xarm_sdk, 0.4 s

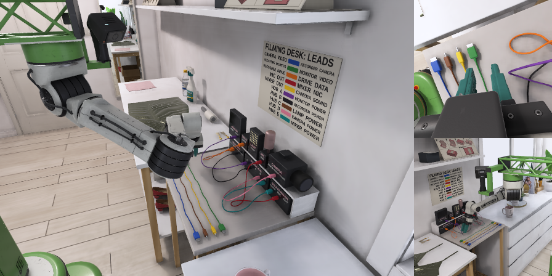R 738 136 880, 7 42 -90, 99 -17 0, 28. Base. Camera 473 -799 1492, 30 82 -48, 94 -35 -1
arm.set_servo_cartesian([737.7, 135.5, 880.3, 180.0, -25.2, 80.3])
arm.set_gripper_position(252)
base.move(0.0, 0.0, 0.0)

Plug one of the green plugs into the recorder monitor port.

arm.set_servo_cartesian([727.0, 164.2, 844.9, 179.9, -25.1, 88.7])
base.move(0.1, 0.0, 0.0)
